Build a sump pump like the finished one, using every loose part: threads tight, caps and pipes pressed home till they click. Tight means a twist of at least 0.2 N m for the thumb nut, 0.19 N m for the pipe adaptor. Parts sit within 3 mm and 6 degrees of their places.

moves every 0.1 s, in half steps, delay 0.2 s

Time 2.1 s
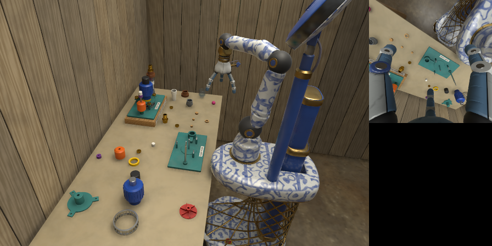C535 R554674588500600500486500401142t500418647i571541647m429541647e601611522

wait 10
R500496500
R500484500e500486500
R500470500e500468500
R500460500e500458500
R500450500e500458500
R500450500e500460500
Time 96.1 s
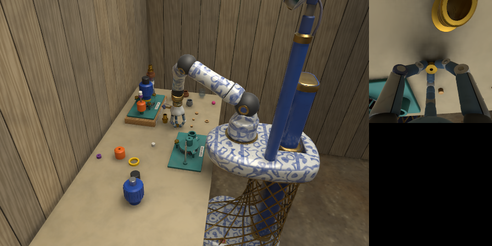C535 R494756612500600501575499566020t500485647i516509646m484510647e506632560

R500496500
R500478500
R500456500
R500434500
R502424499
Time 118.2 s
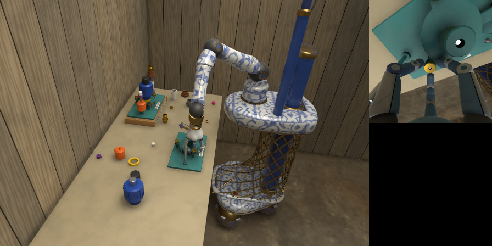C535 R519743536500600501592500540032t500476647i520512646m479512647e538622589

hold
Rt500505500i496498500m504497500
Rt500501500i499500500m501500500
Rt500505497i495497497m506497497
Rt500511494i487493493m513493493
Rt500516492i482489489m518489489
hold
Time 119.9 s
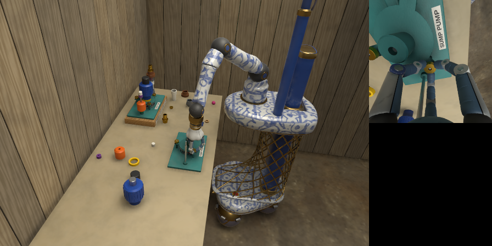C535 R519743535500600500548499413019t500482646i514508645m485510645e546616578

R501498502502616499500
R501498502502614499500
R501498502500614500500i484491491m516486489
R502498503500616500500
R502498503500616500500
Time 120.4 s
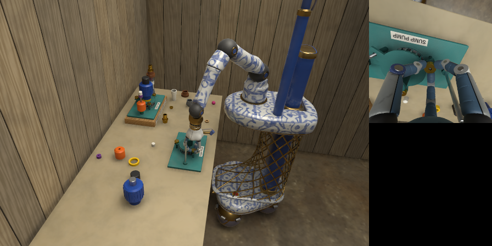C535 R519743535500600500444500417019t500482646i515508645m485510646e553615570

R502498503500614500500
R502498503500614500500
R504498502500614500500m515485489
R504498502500614500500e533508463
R504500502500614500500
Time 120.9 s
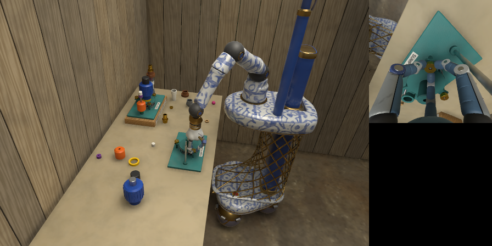C535 R518743535499600499401499513019t500482646i515509645m485510645e560615562

R503498501500588500500
R503498501502542499500
hold
R503498501500500500500
hold
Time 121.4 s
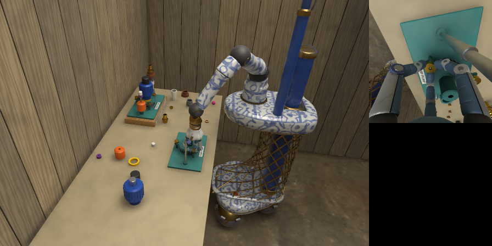C535 R518743535499600500435499576019t500482646i515508645m485509645e566617554

Ri482492490m515486490
R503498501500498500500t500507497i491496496m508493496
R503498501500494500500t500499500i500499500m501500500
R503496501500468500500i501500500m499500500
R503494501500424500500t500499500i501500500m498500500
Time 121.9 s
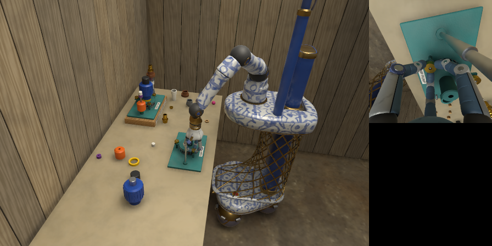C535 R518743535499600500435499576020t500481646i515509646m484509646e567617554

R503492501502394499500t500498499i501500499m498500499
R503490501502386499500t500498500i501500499
R500492500499386498500
R500496500499386498500t500499500i501501500m499501500
R498498501500388500500t500499500i502501501m498501501
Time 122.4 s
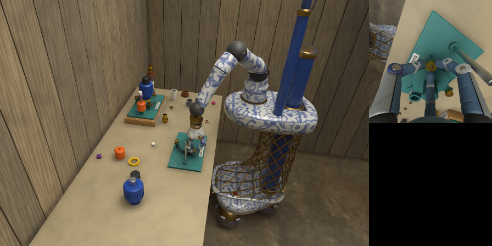C535 R519741535499600500400499503025t500479646i518510645m482510645e563614560

R500498500500386500500t500498500i502501501m498501501
R500500500500386500500i502501501m498501501
R498500501500386500500t500499501
R500500500502386499500
R500498500502386499500
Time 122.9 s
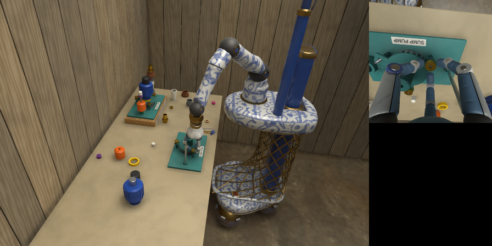C535 R519741535500600499451499413030t500477646i520511646m480511646e555613569

R500498500499386498500
R501498502499386498500
R501500502500386500500
R500500500500386500500
R500502500500388500500e478512525
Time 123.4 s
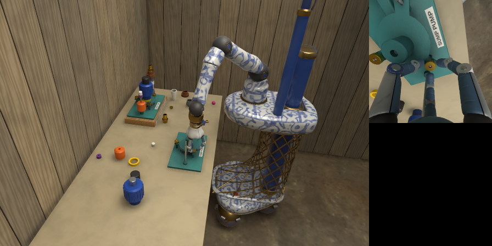C535 R519740536501600500556500417031t500476647i520511646m480511646e548615578

R501506502500388500500
R501508502500386500500
R500508500500386500500
R500508500500412500500
R500504500499460498500
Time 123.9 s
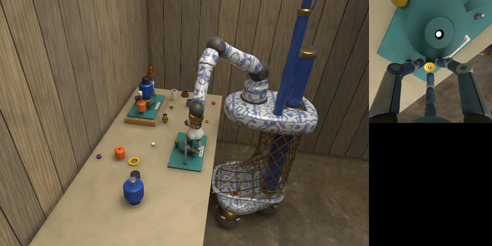C535 R519742536500600501599500512031t500476647i520511646m480511646e541619586

hold
hold
Rt500504500i498499500m502499500
Rt500506500i496498500m504498500
Rt500506500i496498500
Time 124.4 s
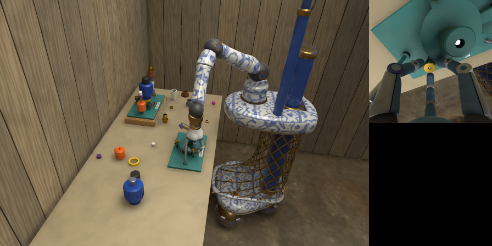C535 R519743536501600501592499540031t500477647i520511646m480511646e538622589

Rt500501499i496498500m504498500
Rt500504498i497499499m502499499
Rt500509496i492496496m507496496
Rt500514494i487493492m513493492
Rt500516492i484491490m516491490
R503498501500508500500t500516492i484491490
R503498501500548500500t500516492i484490490m516490490
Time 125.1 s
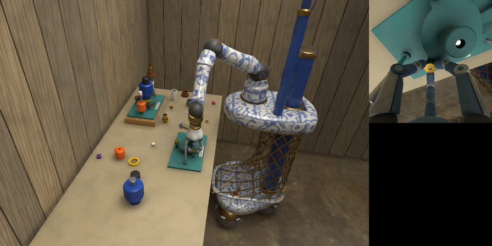C535 R519743536501600501592499539020t500481647i515508645m485509645e538622589

R501498502500592500500
R503498501501612502500
R503498501501616502500
R503498501500618500500
R503498501500616500500
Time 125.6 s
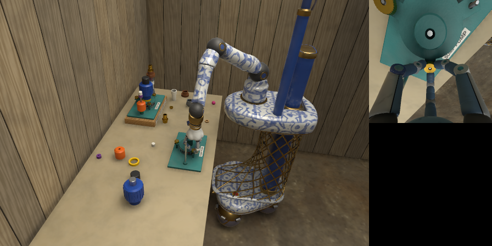C535 R519743536500600501596500472019t500482646i515508645m485509645e542619584

R501498502500616500500
R501498502500616500500
R501498502500616500500e530492465
R501498502500616500500
R501498502500614500500
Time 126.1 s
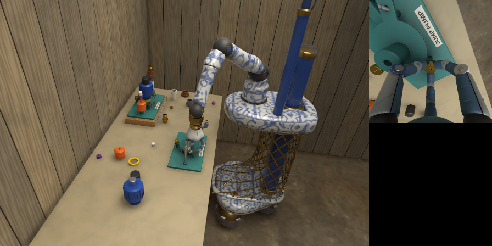C535 R519743535500600500517500402019t500483646i514509645m485509645e548616575

R501498502500614500500m517488490
R501498502500614500500
R501498502500616500500
R503498501500616500500
R503498501500614500500
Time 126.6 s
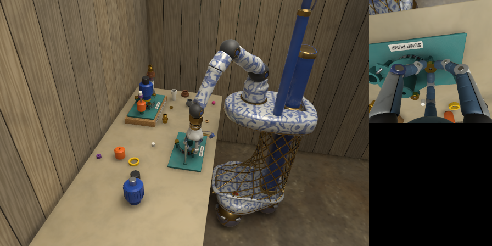C535 R519743535500600500420499440019t500483646i515509645m485510645e556615567

R501498502500614500500
R501498502500616500500
R501498502500614500500
R501498502500606500500
R503498501500566500500
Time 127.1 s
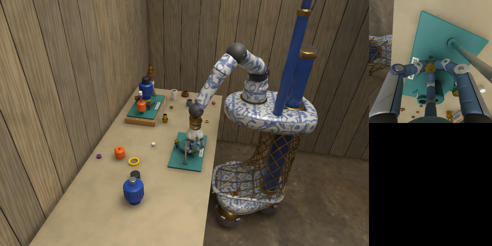C535 R518743535500600500410500545019t500483646i515508645m486510645e563616559

hold
hold
hold
R501496502500496500500t500508497i491495496m508493496
R501496502500486500500t500499500i499500500m501500500
R501494502500446500500i501500500m499500500
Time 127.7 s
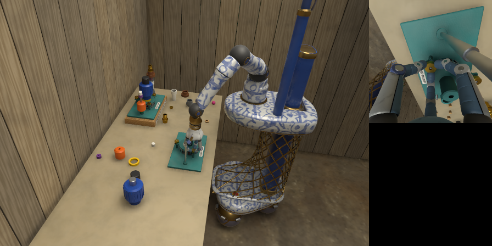C535 R518743535500600500435500576019t500483646i516508645m486509645e566617555

R501492502500406500500t500499499i501500499m499501499e487488520
R500490500500388500500t500498499i501500499m499501499
R500490500500386500500t500498500i502500500m498502500
R500494500500386500500t500497500
R500498500500386500500t500498501i502501501m497501501
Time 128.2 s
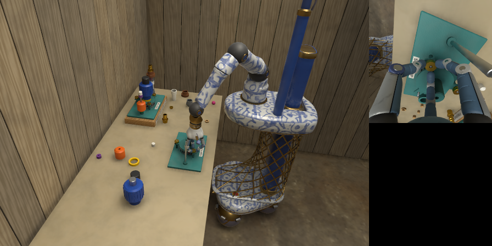C535 R518741535499600500403499525023t500480646i517510645m484510645e563615559

R500500500500386500500t500498501
R500500500500386500500i501501501m498500501
R500500500502386499500t500499500
R500498500502388499500i501501500m499500501
R499498498499388498500
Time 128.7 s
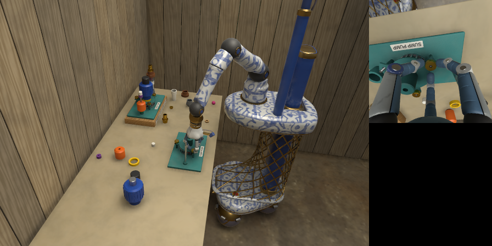C535 R519741535500600499434499425029t500477647i519511646m481511646e556613568

R500500500499386498500
R500500500500386500500
R502500499500386500500
R502500499500386500500
R500500500500386500500
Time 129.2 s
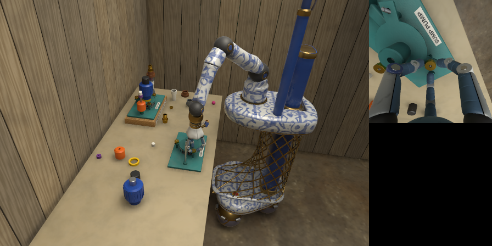C535 R519741535501600500536500407031t500476647i520512646m480512647e549615576

R500502500500386500500
R501506502500386500500e477516524
R500508500500388500500
R500508500500394500500
R500504500500434500500
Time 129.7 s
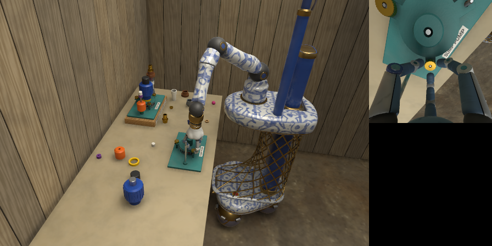C535 R519741535500600501599500490031t500476647i520512646m480512647e542618584

hold
hold
hold
Rt500503500i498499500m503498500
Rt500505500i496498500m505497500
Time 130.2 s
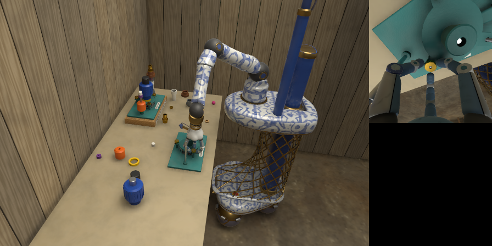C535 R519742535500600501592500540031t500476647i520512646m480512647e539621588

Rt500505500m505497500
Rt500504500i496498500
Rt500503499i497498499m504498498
Rt500507497i492495496m509495495
R501500502500508500500t500510495i488493493m512493493
R501500502500548500500t500509495i490494494m510494494
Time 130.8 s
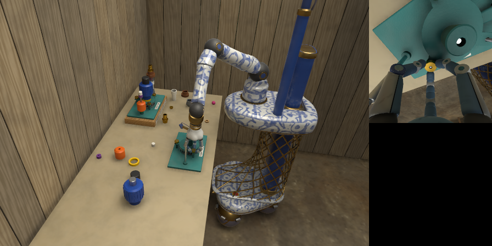C535 R519742535500600501592500539022t500481647i517510647m485509647e539621588

R501500502500592500500t500508496
R500498500500612500500t500510495i488494494m512493493
R499498503500616500500t500513494i485492492m514492492
R499498503500614500500t500515493i483491491m517491490
R501500502500616500500i483490490m518490489
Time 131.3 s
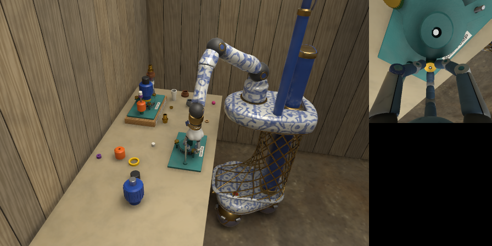C535 R519743535500600501598500482020t500481646i516509645m486508646e542619583

R502500503500616500500t500515493
R502498503500614500500
R504500502500614500500m518489489
R503500501500614500500
R503500501500616500500e530496465
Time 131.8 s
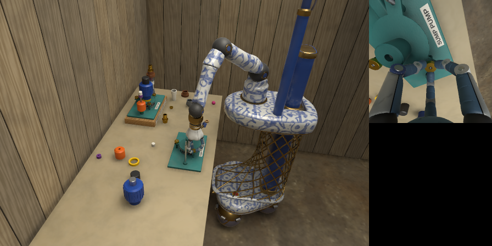C535 R519743535500600500528500404019t500482646i515509645m486508646e548616575

R503500501500616500500
R503500501500616500500
R503500501499614498500
R503500501499614498500
R503500501500616500500
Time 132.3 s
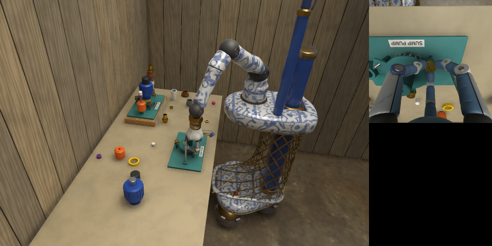C535 R518743535499600499427499432019t500482646i516509645m486508646e556615567

R502500499500616500500
R502500499500614500500
R502500499500614500500
R502500499500606500500
R502500499500566500500
